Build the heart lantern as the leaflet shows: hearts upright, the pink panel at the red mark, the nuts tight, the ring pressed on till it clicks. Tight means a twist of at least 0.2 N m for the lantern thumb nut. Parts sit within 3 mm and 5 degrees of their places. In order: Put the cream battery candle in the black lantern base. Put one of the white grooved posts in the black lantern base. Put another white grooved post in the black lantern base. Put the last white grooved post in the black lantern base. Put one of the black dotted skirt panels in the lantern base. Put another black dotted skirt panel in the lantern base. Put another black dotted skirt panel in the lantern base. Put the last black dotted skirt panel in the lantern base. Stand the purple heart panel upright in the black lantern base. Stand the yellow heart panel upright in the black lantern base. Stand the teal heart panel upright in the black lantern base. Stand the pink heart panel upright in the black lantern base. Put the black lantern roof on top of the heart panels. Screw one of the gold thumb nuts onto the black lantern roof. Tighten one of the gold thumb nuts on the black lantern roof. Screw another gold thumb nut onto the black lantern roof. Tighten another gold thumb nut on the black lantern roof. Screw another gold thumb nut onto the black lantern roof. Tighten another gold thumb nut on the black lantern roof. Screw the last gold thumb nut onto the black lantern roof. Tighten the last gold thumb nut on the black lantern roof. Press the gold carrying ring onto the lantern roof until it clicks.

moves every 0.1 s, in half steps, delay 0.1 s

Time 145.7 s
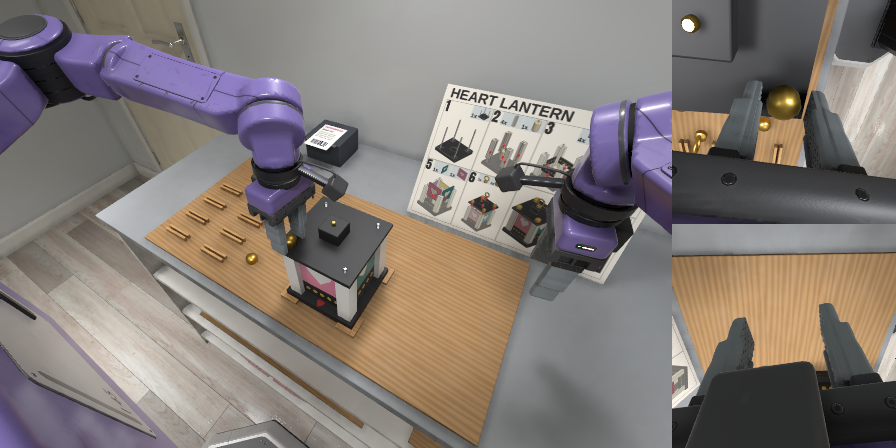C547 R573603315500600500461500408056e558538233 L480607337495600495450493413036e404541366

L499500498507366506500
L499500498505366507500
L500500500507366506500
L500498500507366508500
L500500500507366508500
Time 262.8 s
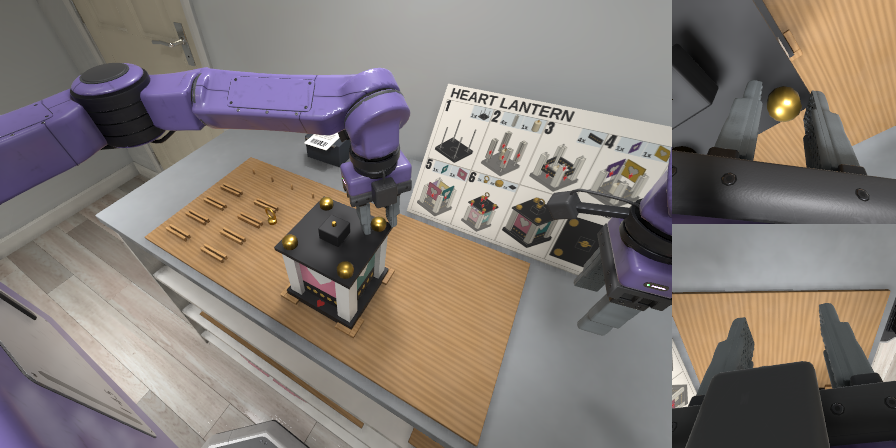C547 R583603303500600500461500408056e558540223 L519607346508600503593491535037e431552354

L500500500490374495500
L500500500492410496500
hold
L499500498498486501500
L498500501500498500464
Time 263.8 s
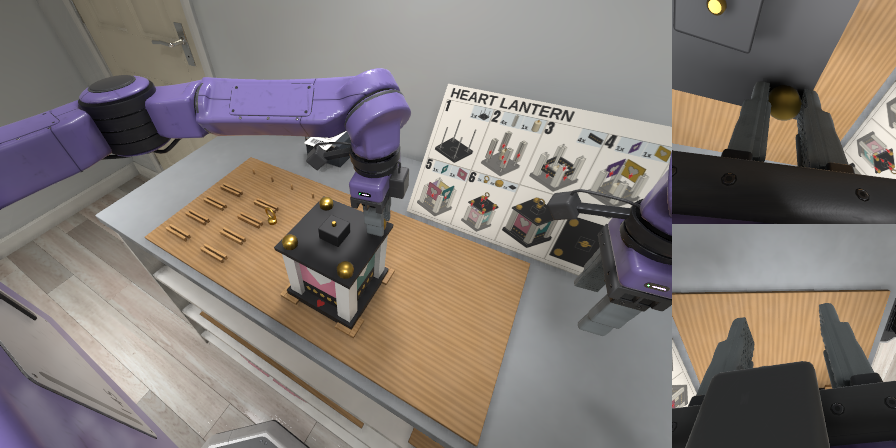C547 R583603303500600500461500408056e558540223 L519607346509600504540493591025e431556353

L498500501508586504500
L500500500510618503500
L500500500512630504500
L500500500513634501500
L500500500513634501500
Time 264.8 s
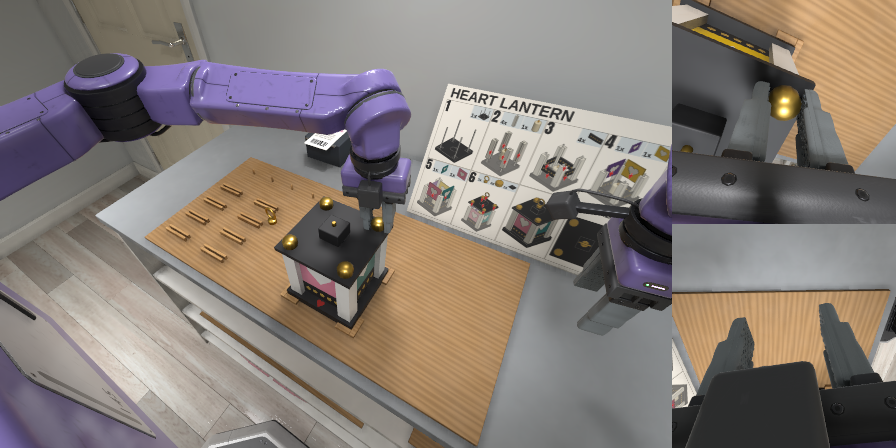C547 R583603303500600500461500408056e558540223 L519607346508600503586494450025e431548353

L500498500512632504500
L500498500512632504500
L500498500512634504500
L500498500512634504500
L500498500512632504500
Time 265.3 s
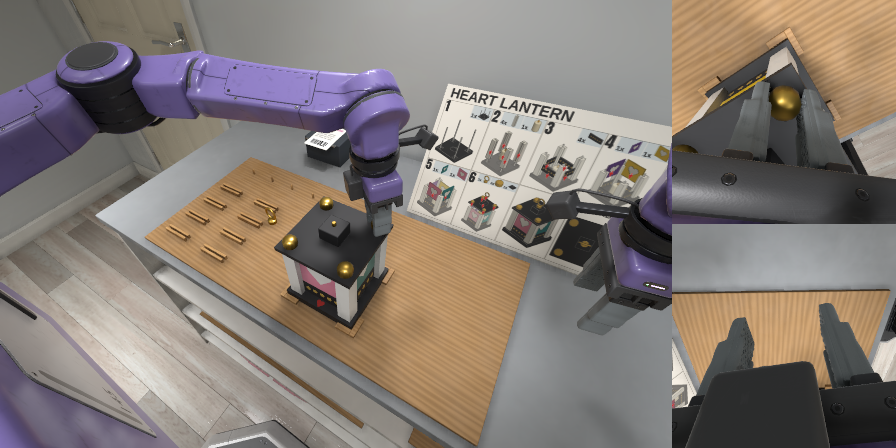C547 R583603303500600500461500408056e558540223 L519607346509600503506502400025e431545353

L500498500512632504500
L500498500514632503500
L500500500514634503500
L500500500513634501500
L500500500513634501500
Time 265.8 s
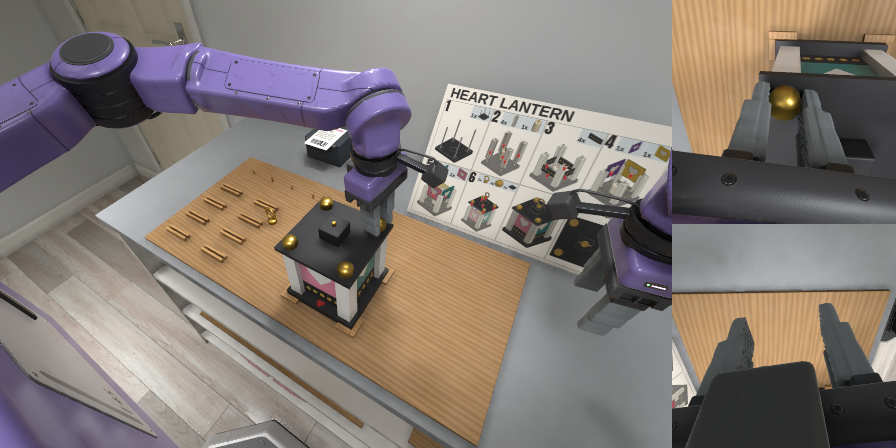C547 R583603303500600500461500408056e558540223 L519607346507600503420507441025e432542351

L500500500511632502500
L500500500511632502500
L500500500510632503500
L500500500510632503500
L500500500510626503500
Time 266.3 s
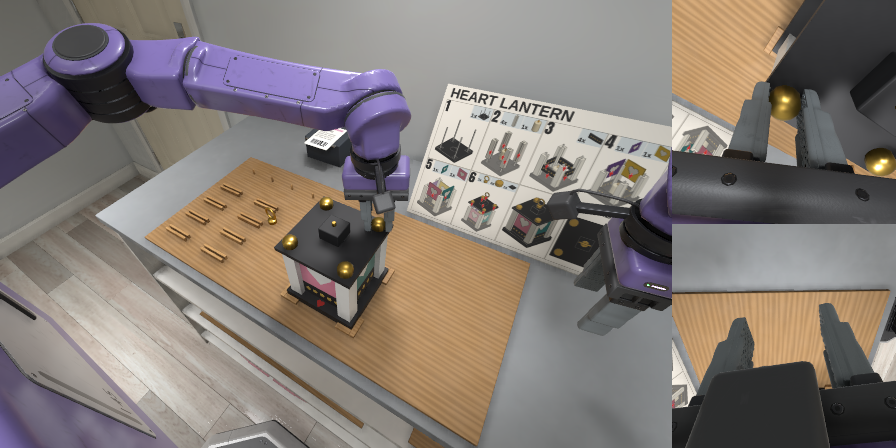C547 R583603303500600500461500408056e558540223 L519607346508600504406506535025e431540351

L500500500507588502500
L500500500505546502500
L500500500503514501500
hold
hold
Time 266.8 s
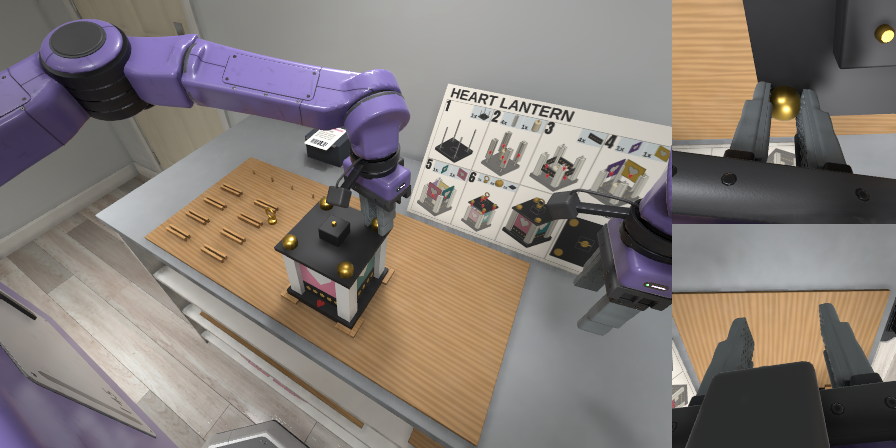C547 R583603303500600500461500408056e558540223 L519607346508600504434503575024e432540351

L500500500500500500515
L500500500500500500513
hold
hold
L498498501500492500500
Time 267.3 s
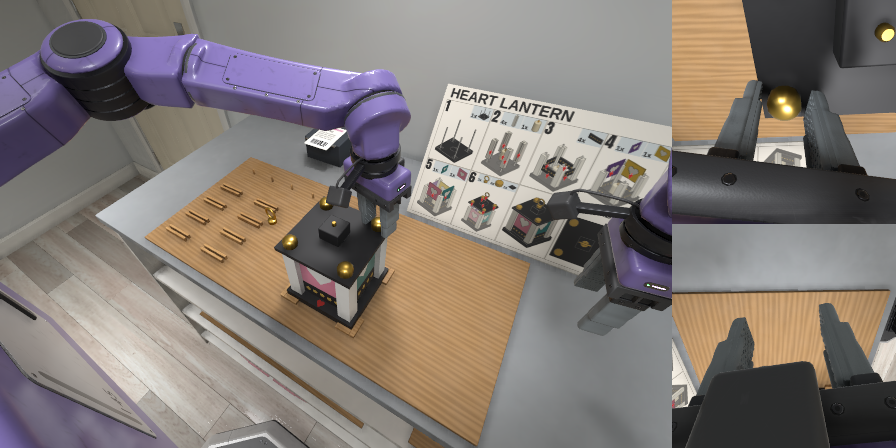C547 R583603303500600500461500408056e558540223 L519607346508600504434503575037e432540351

L498498501497456499500
L498498501492414496500
L500500500490382495500
L500500500490370495500
L500500500490368495500
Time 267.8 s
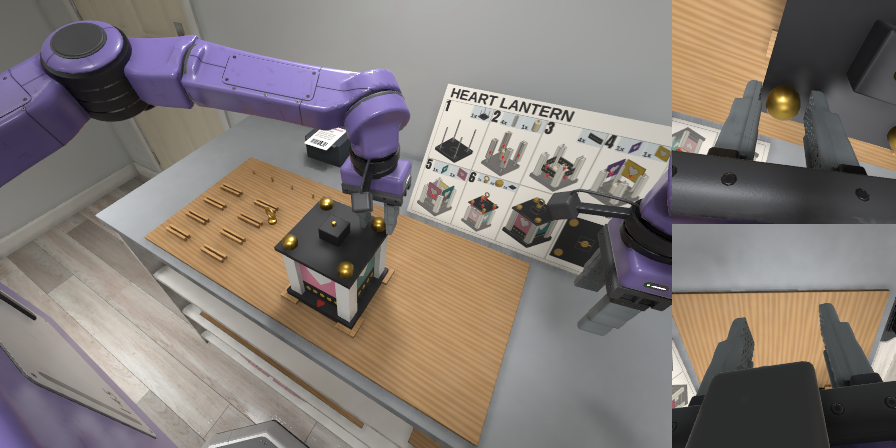C547 R583603303500600500461500408056e558540223 L519607346508600504404507525037e431540351

L500500500490368495500
L500500500489368493500
L500500500490368495500
L500500500488368496500e500518504
L500500500488368496500
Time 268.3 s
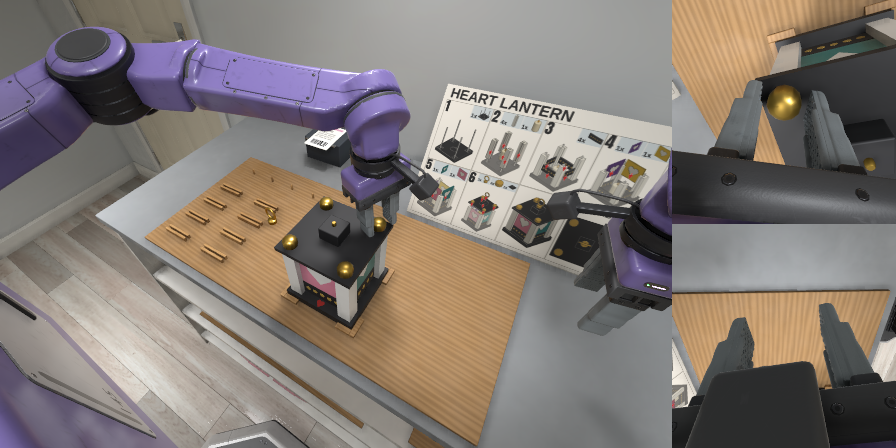C547 R583603303500600500461500408056e558540223 L519607346508600504420509441037e431542352

L500500500489366493500
L500500500490366495500
L499500498490368495500
L500498500490368495500
L499500498490368495500
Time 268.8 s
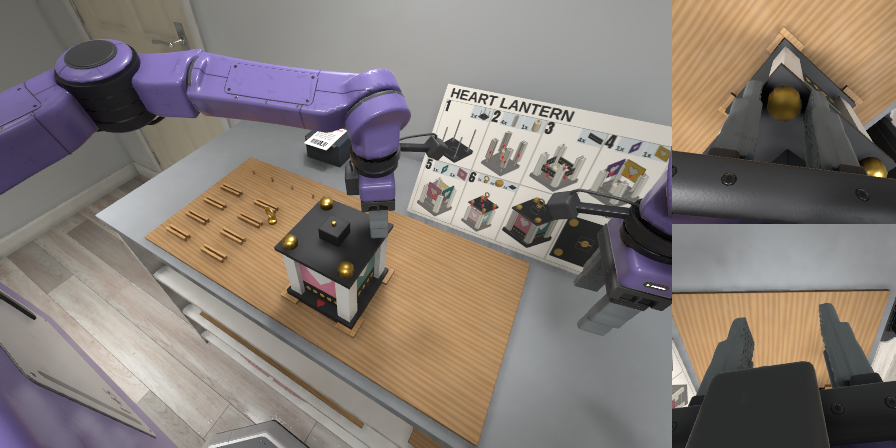C547 R583603303500600500461500408056e558540223 L519607346508600503505503400037e431545352

L498500501490368495500
L498500501490368495500
L498500501490368495500
L500500500488366496500
L500500500488366496500
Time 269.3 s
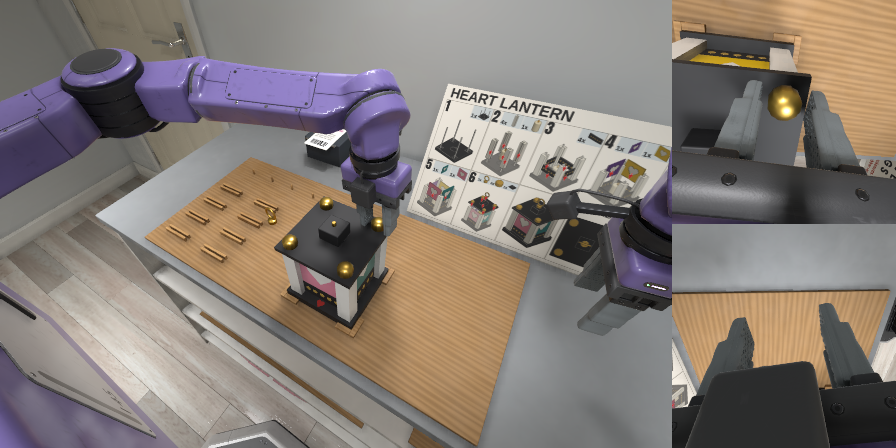C547 R583603303500600500461500408056e558540223 L519607346508600504591494458037e431548353

L500500500488366496500
L500500500490368495500
L500500500490368495500
L500500500490368495500
L498500501490368495500
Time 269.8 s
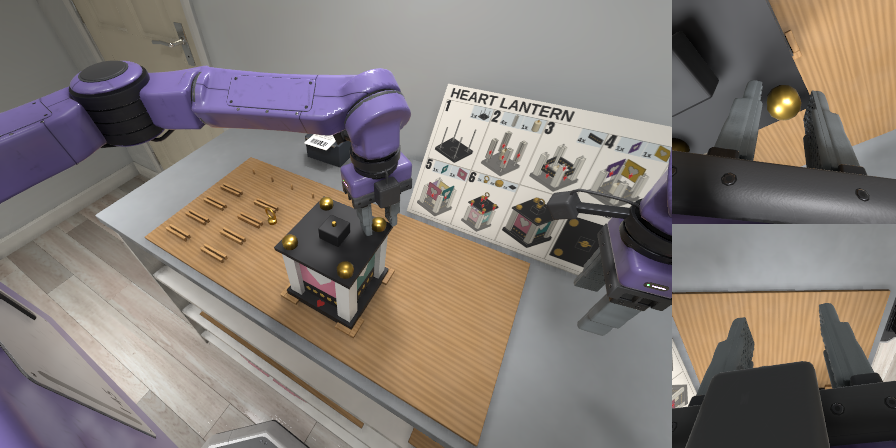C547 R583603303500600500461500408056e558540223 L519607346508600504584491553037e431552353

L500500500490376495500
L500500500492412496500
L499500498496454500500
hold
L500500500500498500464
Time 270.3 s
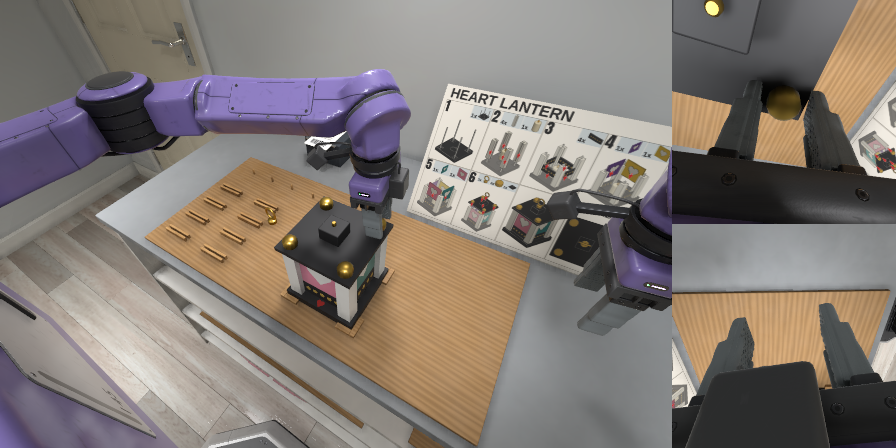C547 R583603303500600500461500408056e558540223 L519607346508600504540493591037e431554353

hold
hold
L498500501
L498500501500508500500
L498500501503544501500
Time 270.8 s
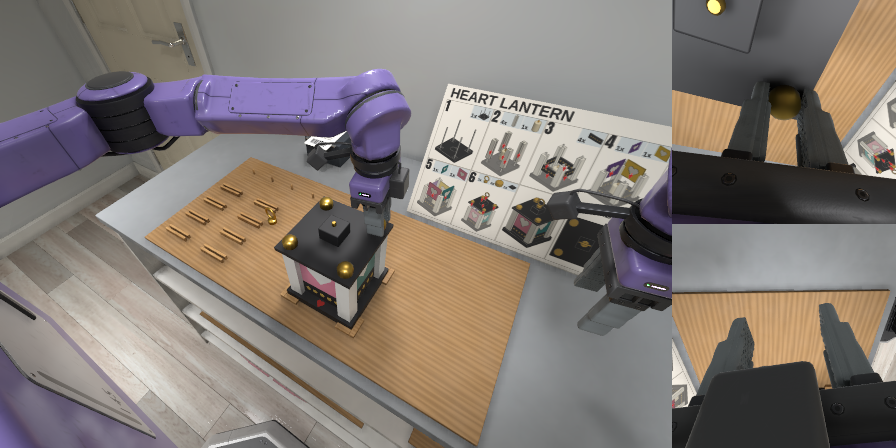C547 R583603303500600500461500408056e558540223 L519607346508600503541493591025e431554353

L498500501508586504500
L498500501512618504500
L498500501514630503500
L498500501514632503500
L500500500513634501500
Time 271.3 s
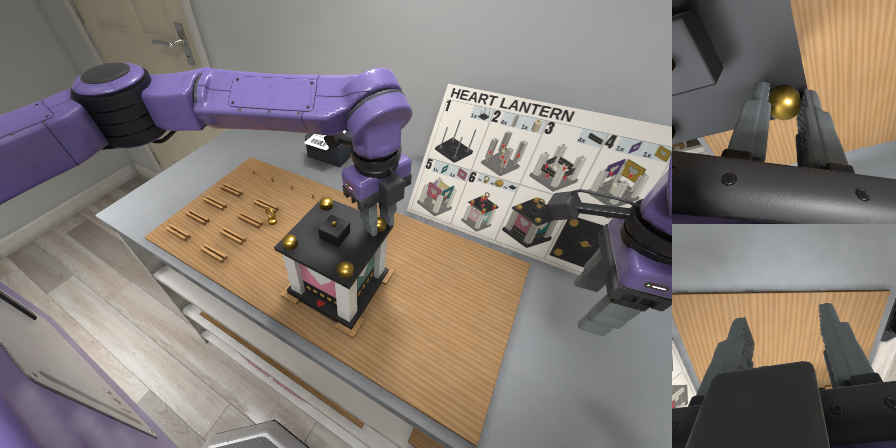C547 R584603303500600500461500408056e558540223 L519607346507600503589492545025e431552353

L500500500511632502500
L500500500511634502500
L500500500512632504500
L500500500512632504500
L500500500512632504500
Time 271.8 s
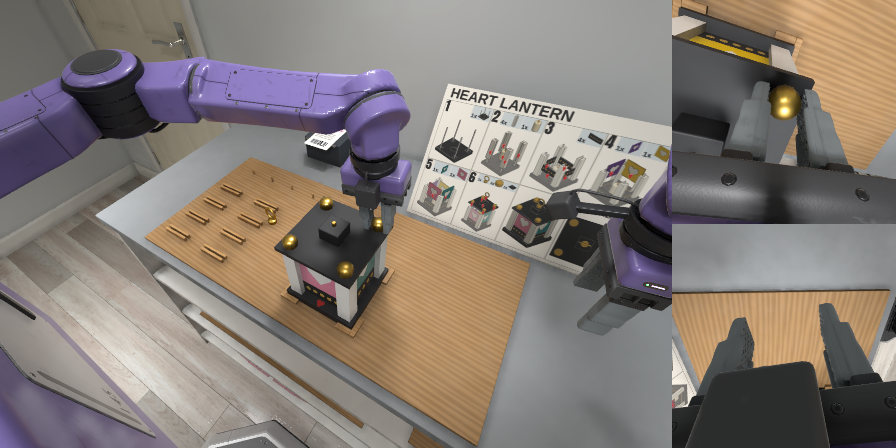C547 R583603303500600500461500408056e558540223 L519607346508600504581496441025e431547353

L500500500510632505500
L500500500510634505500
L500498500512634504500
L500498500512634504500
L500498500514632503500
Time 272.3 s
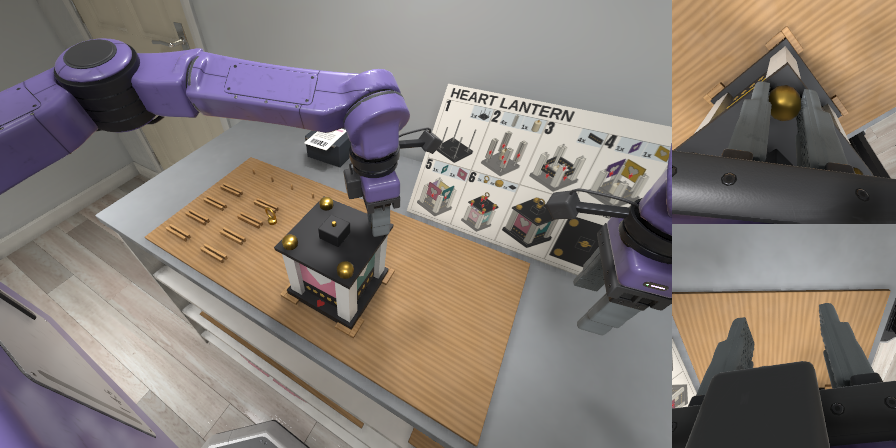C547 R583603303500600500461500408056e558540223 L519607346509600502496503400025e431544353

L500498500514632503500
L500498500514632503500
L500498500514632503500
L500498500514634503500
L500500500513634501500
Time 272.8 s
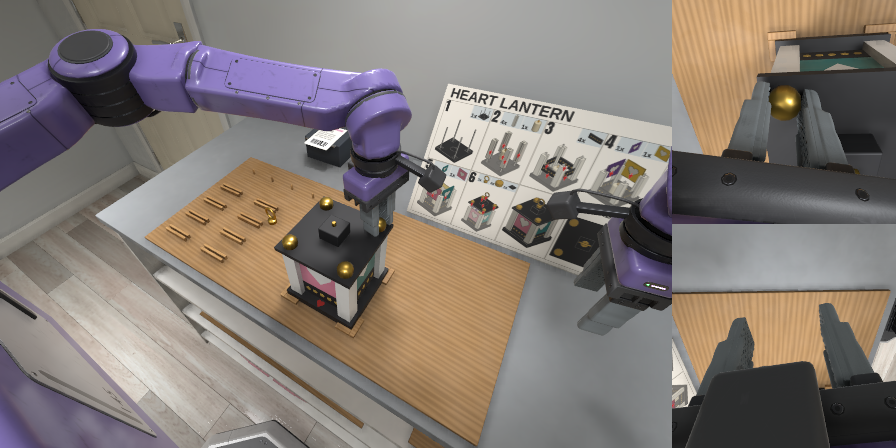C547 R583603303500600500461500408056e558540223 L519607346507600503420507440025e432542352

L500500500511634502500
L500500500511632502500
L500500500510632503500
L500500500510632505500
L500500500510626505500
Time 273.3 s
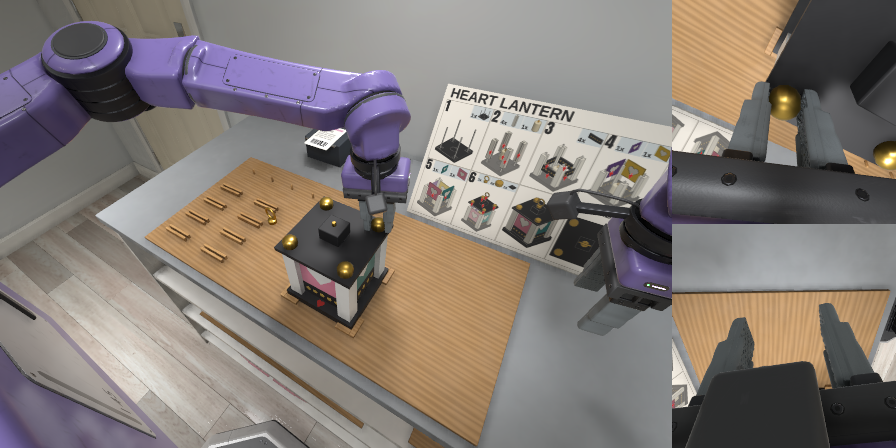C547 R583603303500600500461500408056e558540223 L519607346508600503410506544025e432540351

L500500500508588504500
L500500500504546500500
hold
hold
hold
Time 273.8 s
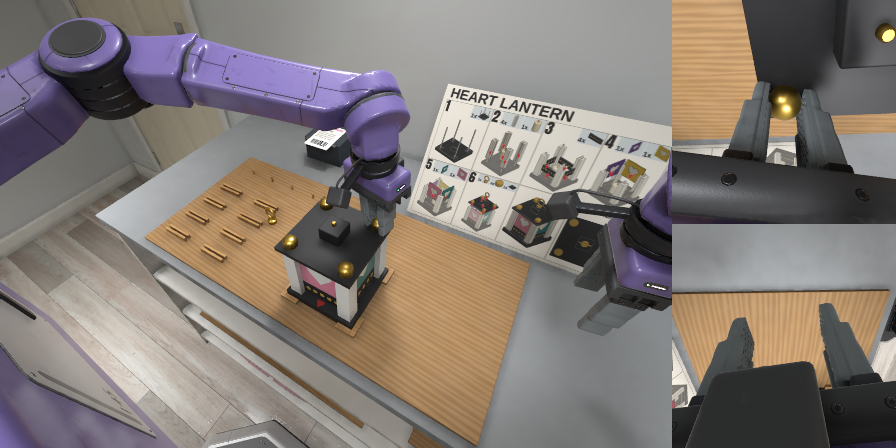C547 R583603303500600500461500408056e558540223 L519607346509600504434503575025e432539351

L500498500500500500515
L500498500500500500512
hold
hold
L498500501497476499500
L498500501495436498500
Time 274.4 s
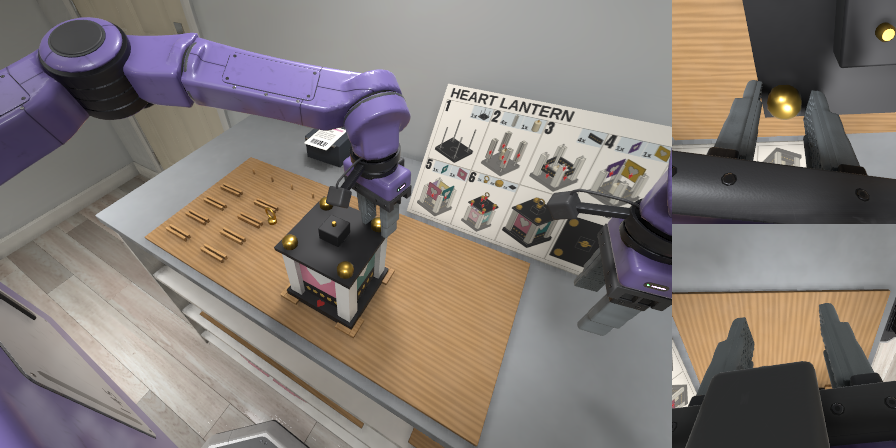C547 R583603303500600500461500408056e558540223 L519607346509600504434503575037e432539351

L498500501490396497500
L499500498488374496500
L499500498488368496500
L500500500490368495500e500516504
L500500500490368495500
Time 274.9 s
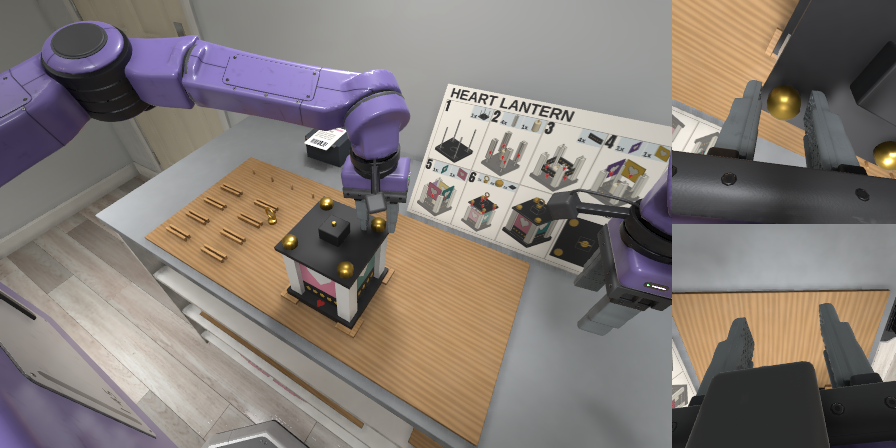C547 R583603303500600500461500408056e558540223 L519607346508600503400508506037e431541351

L500500500490368495500
L500500500488366496500
L500500500490368495500
L500500500490368495500
L497500499490368495500
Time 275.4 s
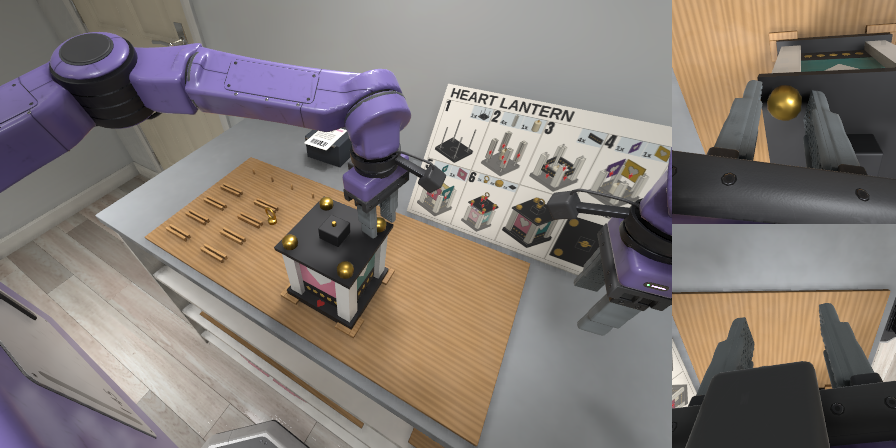C547 R583603303500600500461500408056e558540223 L519607346508600503433508426037e431543352

L500500500490366495500
L498500501490366495500
L500500500490368495500
L500500500489368493500
L500500500490368495500
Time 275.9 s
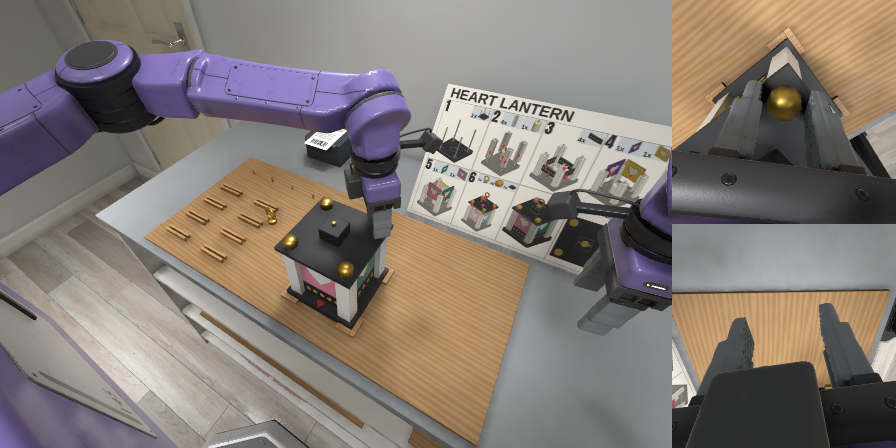C547 R583603303500600500461500408056e558540223 L519607346508600504534501406037e431546353

L500500500490368495500
L500498500488368496500
L500500500490368495500
L498500501490366495500
L498500501490366495500
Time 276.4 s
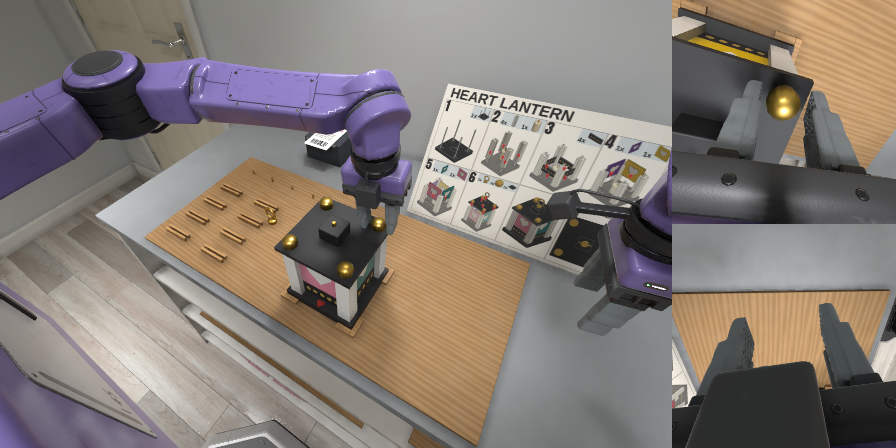C547 R583603303500600500461500408056e558540223 L519607346508600504597493477037e431549353

L500500500490368495500
L500500500488368496500
L500500500488368496500
L500500500490368495500
L497500499492392496500
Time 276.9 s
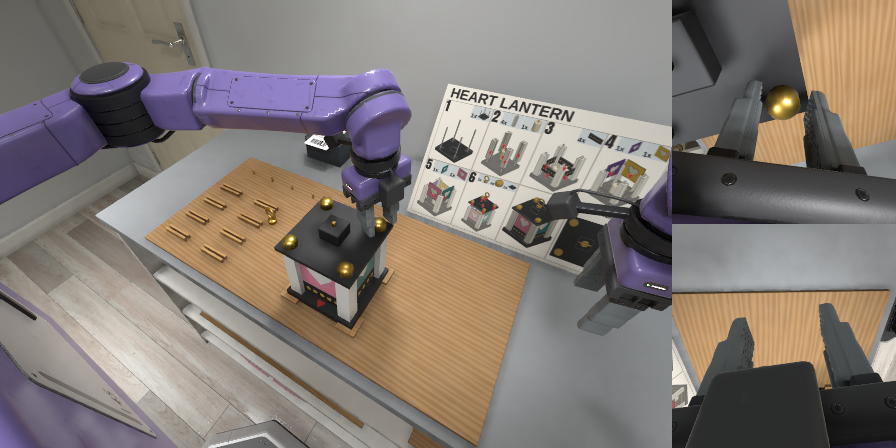C547 R583603303500600500461500408056e558540223 L519607346508600503579491561037e431552353

L497500499495432498500
hold
L500500500
L501500502500500500464
hold
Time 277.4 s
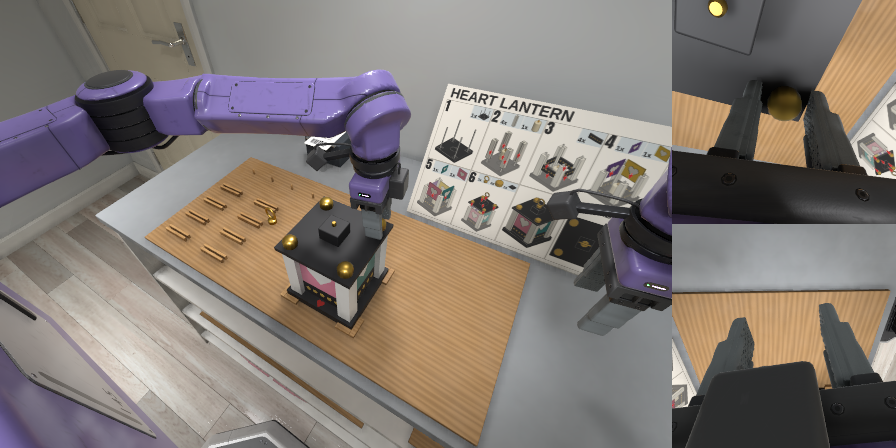C547 R583603303500600500461500408056e558540223 L519607346508600504540493591037e431554353

L500500500
hold
L500500500502524499500
L500500500505566502500
L500500500510606503500
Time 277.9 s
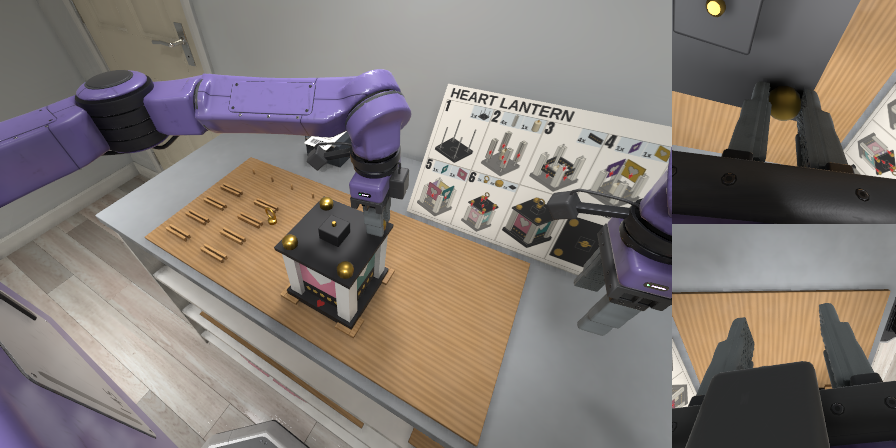C547 R583603303500600500461500408056e558540223 L519607346508600503542494590025e431554353

L500500500512626504500
L500500500513632501500
L500500500513632501500
L500500500513632501500
L500500500513632501500
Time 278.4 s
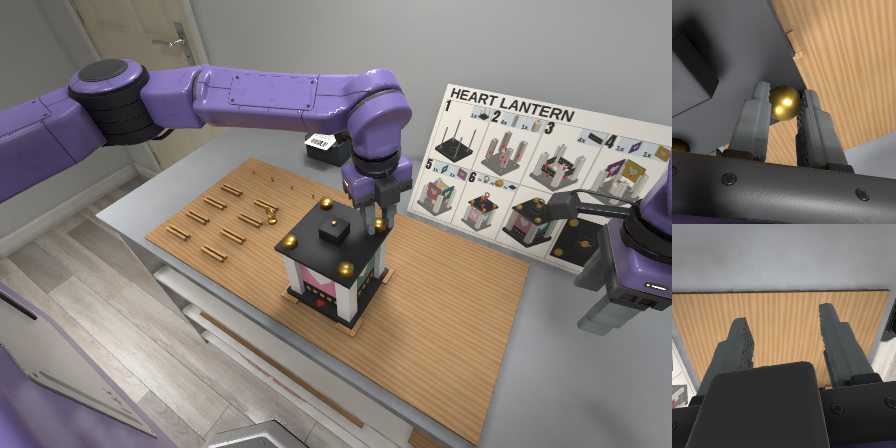C547 R583603303500600500461500408056e558540223 L519607346507600503598492516025e431549353

L500500500511632502500
L500500500511634502500
L500500500510632503500
L500500500510632503500
L500500500510632505500
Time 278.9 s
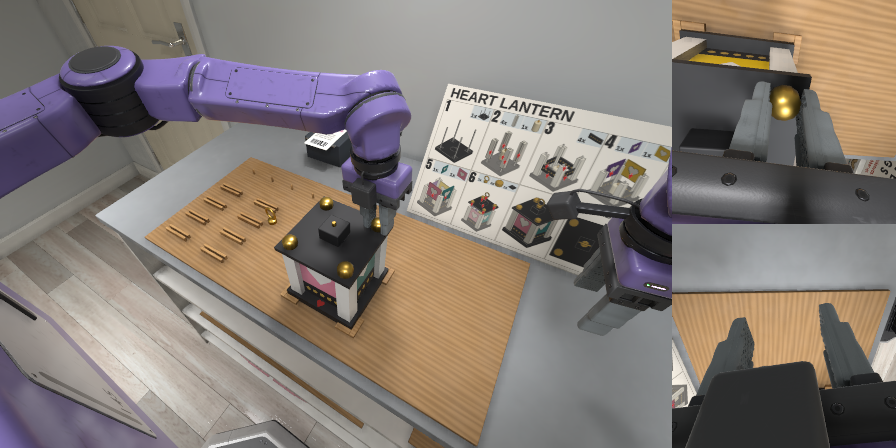C547 R583603303500600500461500408056e558540223 L519607346508600504575496433024e431547353

L500500500512634504500
L500500500514634503500
L500498500514632503500
L500498500514632503500
L500498500515632505500
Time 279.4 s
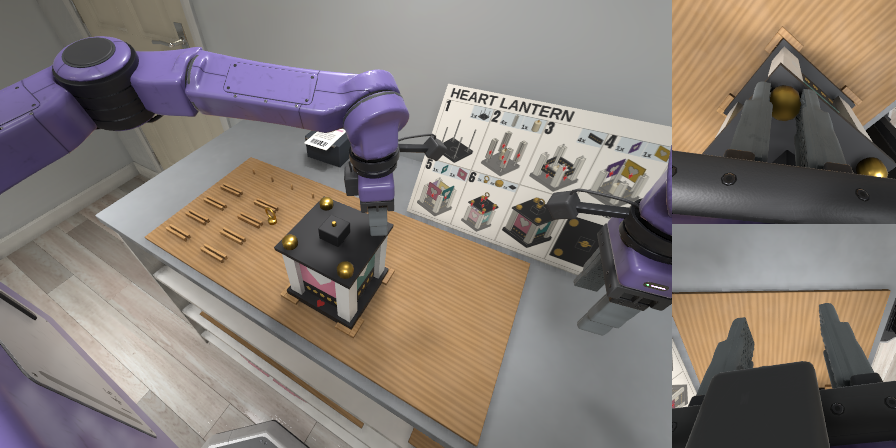C547 R583603303500600500461500408056e558540223 L519607346509600502486504401024e431544353

L500498500514634503500
L500498500514634503500
L500498500513634501500
L500498500513632501500
L500498500513632501500
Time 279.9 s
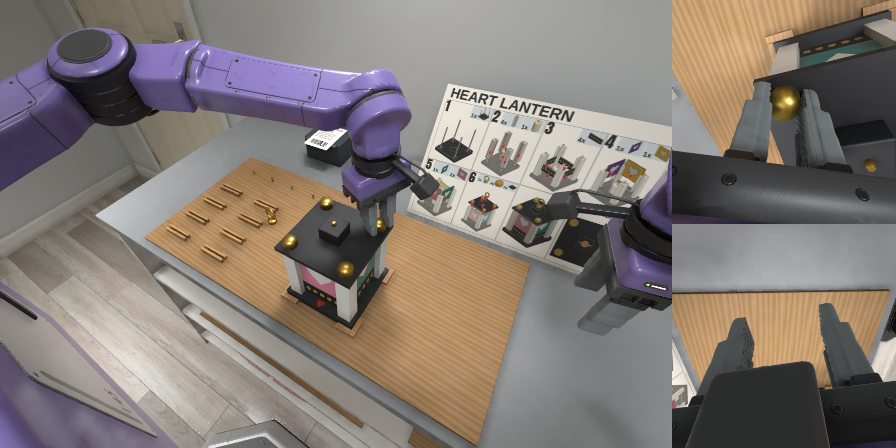C547 R583603303500600500461500408056e558540223 L519607346507600502406508467024e432541351

L500498500513632501500
L500498500511632502500
L500498500511632502500
L500498500510610503500
L500498500505568502500
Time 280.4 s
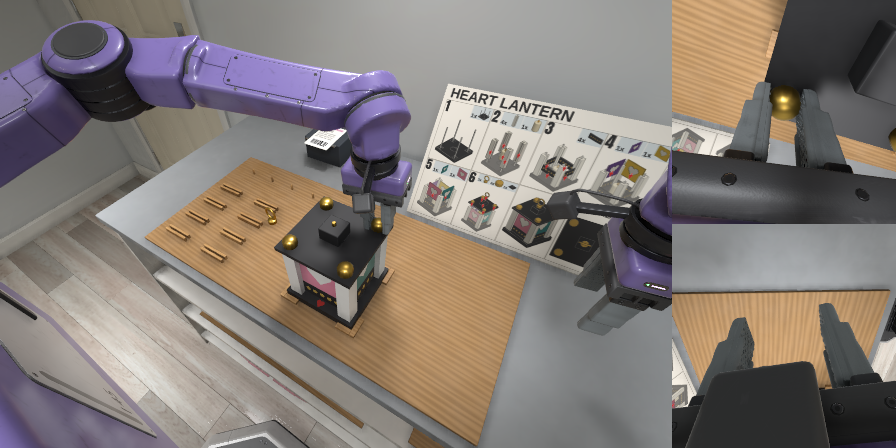C547 R583603303500600500461500408056e558540223 L519607346508600503415505552024e432540351

L500498500503528501500
hold
hold
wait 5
L500498500500500500515
L500498500500500500513
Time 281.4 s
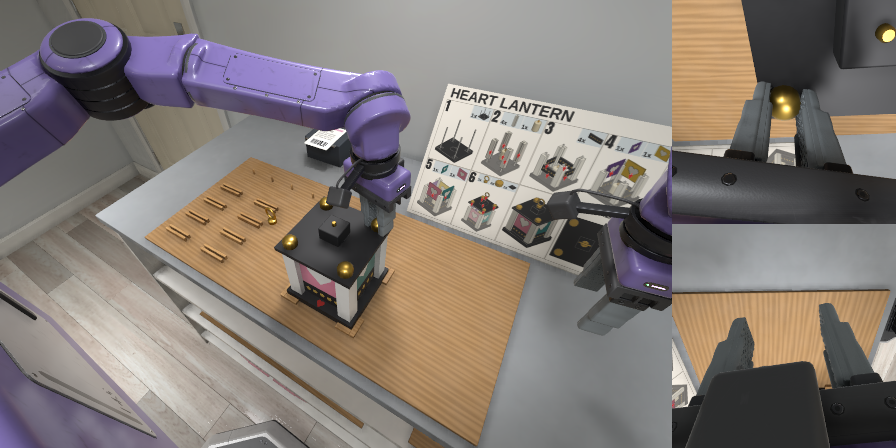C547 R583603303500600500461500408056e558540223 L519607346508600503434503575024e432539351

hold
hold
L498500501499476498500
L498500501495434498500
L498498501492394496500
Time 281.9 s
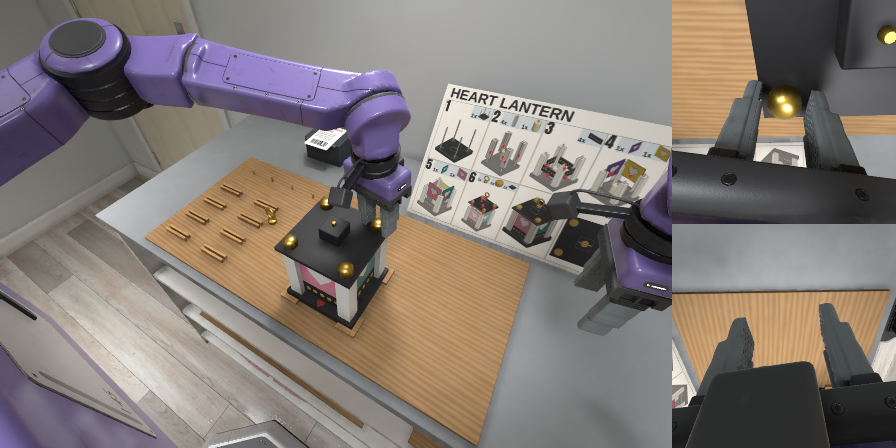C547 R583603303500600500461500408056e558540223 L519607346508600504425504566037e431539351

L499500498488372496500
L499500498488368496500
L500500500488366496500
L501500502490366495500e498516505
L500500500490366495500
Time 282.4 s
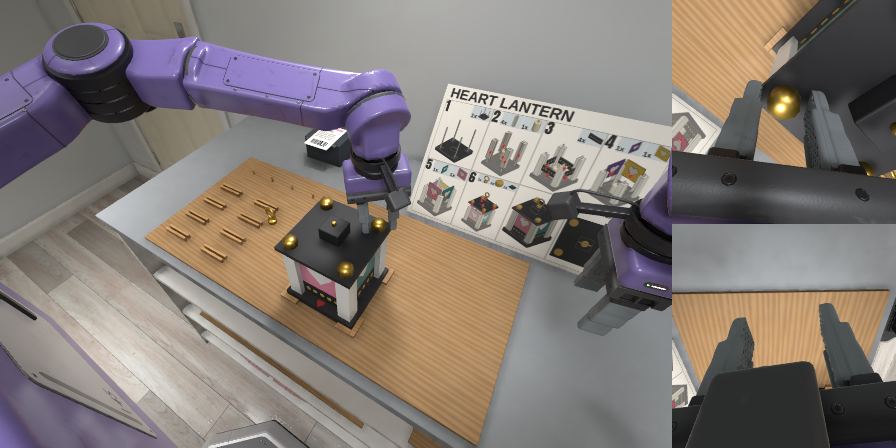C547 R583603303500600500461500408056e558540223 L519607346508600503401508485037e432541351

L497500499490366495500
L499500498490366495500
L500500500490366495500
L500500500490366495500
L500500500489366493500
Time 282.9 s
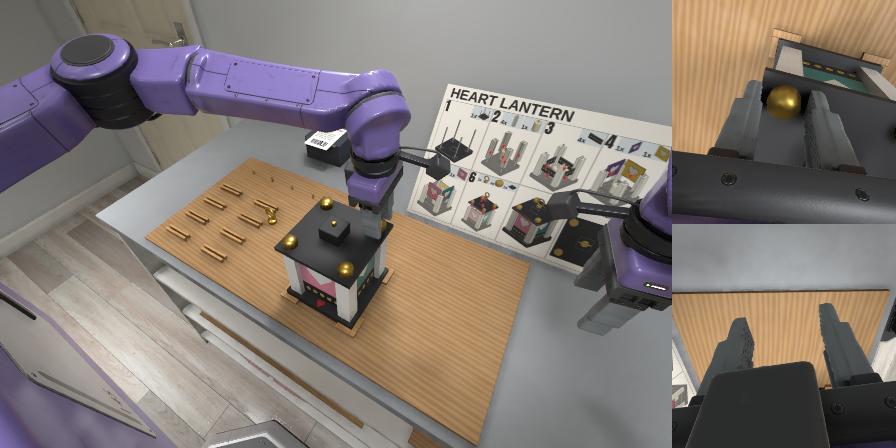C547 R583603303500600500461500408056e558540223 L519607346508600504460507409037e431543352

L500500500489366493500
L500500500490366495500
L498498501488366496500
L498500501488366496500
L500500500490366495500
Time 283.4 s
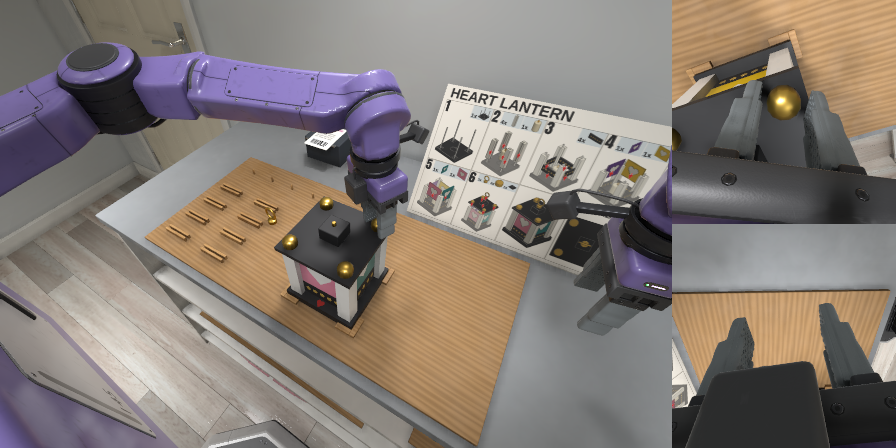C547 R583603303500600500461500408056e558540223 L519607346508600503563497422037e431547353

L500500500490366495500
L500500500490366495500
L500500500488366496500
L498500501488366496500
L500500500490366495500
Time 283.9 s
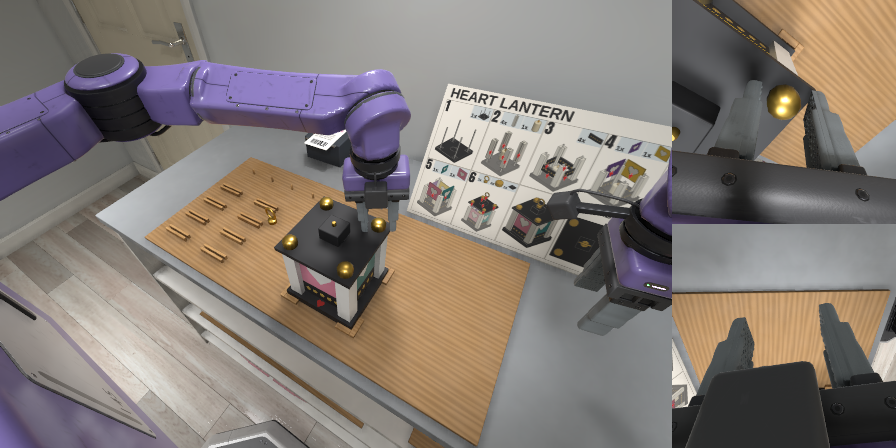C547 R583603303500600500461500408056e558540223 L519607346508600503600492501037e431549353

L499500498490366495500
L500498500490366495500
L500500500488366496500
L498500501488366496500
L498500501490366495500
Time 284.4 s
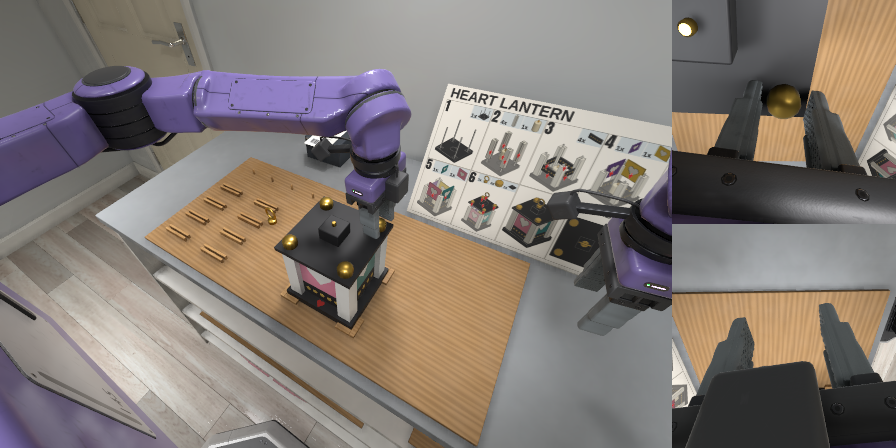C547 R583603303500600500461500408056e558540223 L519607346508600504553493585037e431553353

L500500500492390496500
L500500500495432498500
hold
hold
L498500501500500500464
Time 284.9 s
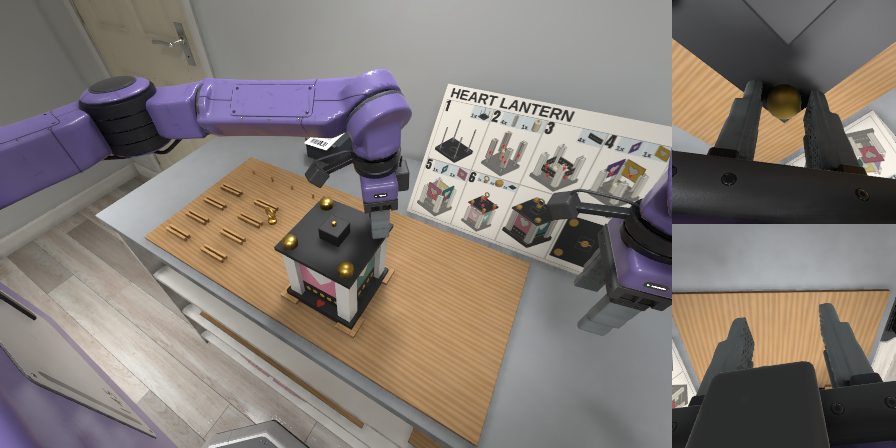C547 R583603303500600500461500408056e558540223 L519607346508600504496497600037e431556353

hold
hold
hold
L500500500503524501500
L500500500505566502500
L500500500510604503500
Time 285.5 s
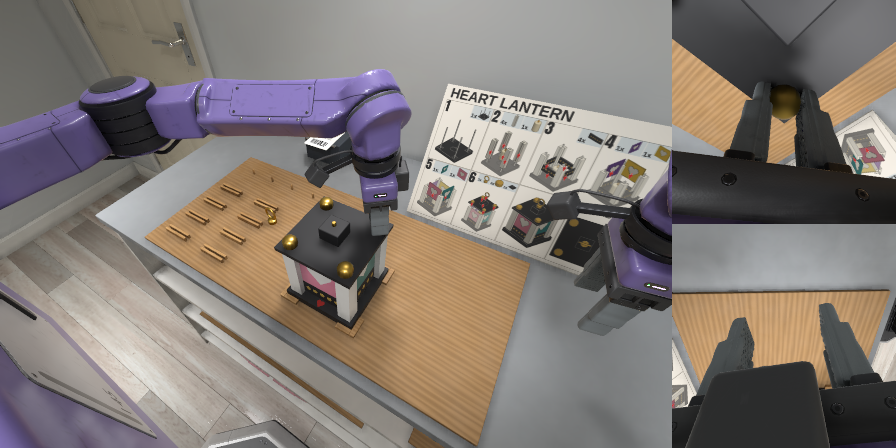C547 R583603303500600500461500408056e558540223 L519607346508600503502497600024e431555353

L500500500512626504500
L500500500514630503500
L500500500514632503500
L500500500513632501500
L500500500513634501500
